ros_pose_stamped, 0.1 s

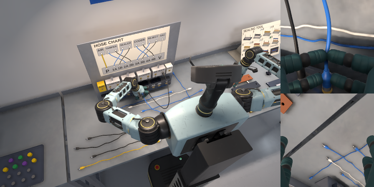R 329 -462 225, 10 12 -99, -77 64 0, 112, tips 19 -66 131, 19 66 131, -19 66 131, -19 -66 131. L 501 117 60, 2 -42 -91, 2 91 -42, 0, tips 19 7 108, 19 -8 108, -19 -12 108, -19 11 107. Base. Camera -235 347 1115, 58 -16 -80, -31 -95 -4
right_pose: {position: {x: 0.3291, y: -0.4625, z: 0.2246}, orientation: {x: -0.421, y: 0.904, z: 0.032, w: 0.068}}
right_gripper: {position: 0.1117}
right_thumb: {thumb_x: 0.0186, thumb_y: -0.0660, thumb_z: 0.1311}
right_index: {index_x: 0.0186, index_y: 0.0660, index_z: 0.1311}
right_middle: {middle_x: -0.0186, middle_y: 0.0660, middle_z: 0.1311}
right_ring: {ring_x: -0.0186, ring_y: -0.0659, ring_z: 0.1311}
left_pose: {position: {x: 0.5009, y: 0.1167, z: 0.0596}, orientation: {x: 0.006, y: 0.977, z: -0.214, w: 0.013}}
left_gripper: {position: 0.0000}
left_thumb: {thumb_x: 0.0186, thumb_y: 0.0066, thumb_z: 0.1083}
left_index: {index_x: 0.0186, index_y: -0.0077, index_z: 0.1079}
left_middle: {middle_x: -0.0186, middle_y: -0.0124, middle_z: 0.1076}
left_ring: {ring_x: -0.0186, ring_y: 0.0112, ring_z: 0.1071}
base: {forward: 0.0000, left: 0.0000, turn_left: 0.000}

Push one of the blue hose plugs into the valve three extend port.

right_pose: {position: {x: 0.3313, y: -0.4623, z: 0.2238}, orientation: {x: -0.421, y: 0.904, z: 0.033, w: 0.066}}
right_thumb: {thumb_x: 0.0186, thumb_y: -0.0658, thumb_z: 0.1312}
right_index: {index_x: 0.0186, index_y: 0.0657, index_z: 0.1312}
right_middle: {middle_x: -0.0186, middle_y: 0.0657, middle_z: 0.1312}
right_ring: {ring_x: -0.0186, ring_y: -0.0657, ring_z: 0.1312}
left_pose: {position: {x: 0.5093, y: 0.1173, z: 0.0605}, orientation: {x: 0.006, y: 0.976, z: -0.218, w: 0.015}}
left_thumb: {thumb_x: 0.0186, thumb_y: -0.0016, thumb_z: 0.1015}
left_index: {index_x: 0.0186, index_y: 0.0050, index_z: 0.0983}
left_middle: {middle_x: -0.0186, middle_y: -0.0014, middle_z: 0.1002}
left_ring: {ring_x: -0.0186, ring_y: 0.0005, ring_z: 0.0992}
base: {forward: 0.0001, left: 0.0000, turn_left: 0.000}
